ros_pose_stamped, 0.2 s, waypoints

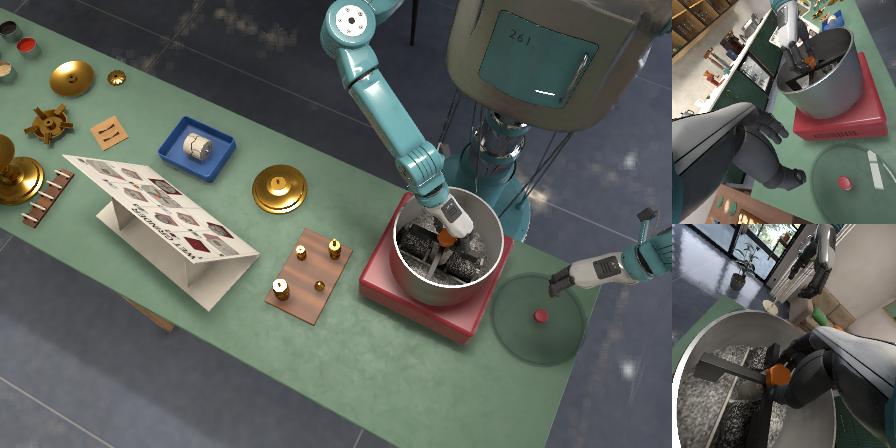R 476 -3 250, 1 0 -100, 31 95 0, 31, tips 15 23 124, 22 68 125, 4 69 125. L 474 257 284, 0 0 -100, -60 80 0, 56, tips 15 -11 124, 21 -82 125, 4 -82 125. Base. Camera 987 14 1360, -35 -20 -92, -47 88 -2
right_pose: {position: {x: 0.4762, y: -0.0033, z: 0.2496}, orientation: {x: 0.155, y: 0.988, z: -0.001, w: 0.006}}
right_gripper: {position: 0.0306}
right_thumb: {thumb_x: 0.0154, thumb_y: 0.0230, thumb_z: 0.1241}
right_index: {index_x: 0.0224, index_y: 0.0681, index_z: 0.1248}
right_middle: {middle_x: 0.0040, middle_y: 0.0691, middle_z: 0.1251}
left_pose: {position: {x: 0.4740, y: 0.2574, z: 0.2838}, orientation: {x: -0.318, y: 0.948, z: 0.000, w: 0.003}}
left_gripper: {position: 0.0556}
left_thumb: {thumb_x: 0.0148, thumb_y: -0.0115, thumb_z: 0.1242}
left_index: {index_x: 0.0209, index_y: -0.0824, index_z: 0.1252}
left_middle: {middle_x: 0.0040, middle_y: -0.0819, middle_z: 0.1247}
base: {forward: 0.0000, left: 0.0000, turn_left: 0.000}

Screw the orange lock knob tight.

right_pose: {position: {x: 0.4770, y: -0.0028, z: 0.2497}, orientation: {x: 0.236, y: 0.972, z: 0.000, w: 0.004}}
right_gripper: {position: 0.0157}
right_thumb: {thumb_x: 0.0185, thumb_y: 0.0587, thumb_z: 0.1101}
right_index: {index_x: 0.0205, index_y: 0.0464, index_z: 0.1170}
right_middle: {middle_x: 0.0044, middle_y: 0.0561, middle_z: 0.1202}
left_pose: {position: {x: 0.4743, y: 0.2575, z: 0.2836}, orientation: {x: -0.318, y: 0.948, z: 0.000, w: 0.002}}
left_gripper: {position: 0.0554}
left_thumb: {thumb_x: 0.0149, thumb_y: -0.0120, thumb_z: 0.1242}
left_index: {index_x: 0.0210, index_y: -0.0818, index_z: 0.1251}
left_middle: {middle_x: 0.0040, middle_y: -0.0816, middle_z: 0.1247}
